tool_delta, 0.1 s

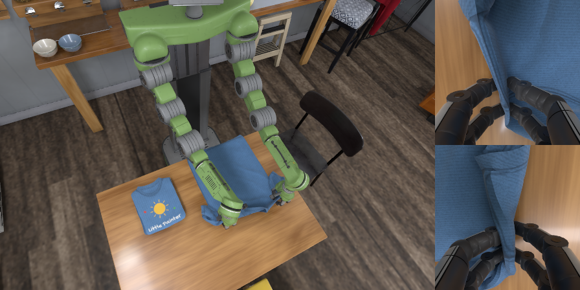R 115 1178 280, 2 100 3, 44 2 -90, 0, tips 18 -3 146, 18 10 149, -18 7 148, -18 -8 148. L 378 1177 390, -3 100 1, -43 -2 90, 0, tips 19 5 147, 18 -10 149, -18 -7 146, -18 5 147. Base. Camera 1205, 6 86 50, 100 -6 0

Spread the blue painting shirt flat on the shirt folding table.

R500501500499500500500t500494500i500498498m500502499r500499498 L500500500501500500501t499504499i500501497m500498500r500505499 B500500500
